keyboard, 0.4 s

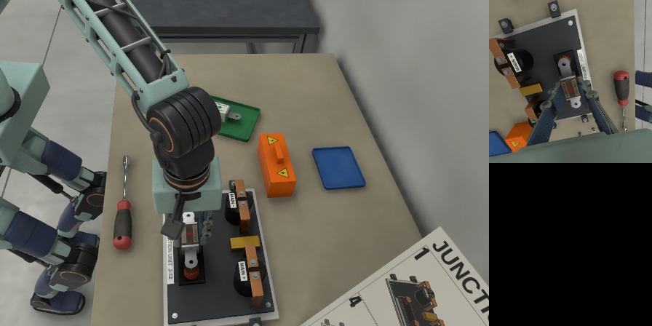R -42 596 319, 0 100 1, -99 0 -14, 31. Camera 674, 7 77 63, 100 -9 0

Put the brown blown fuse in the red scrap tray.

> d4 r27 s27 k1 q2 l1 x31
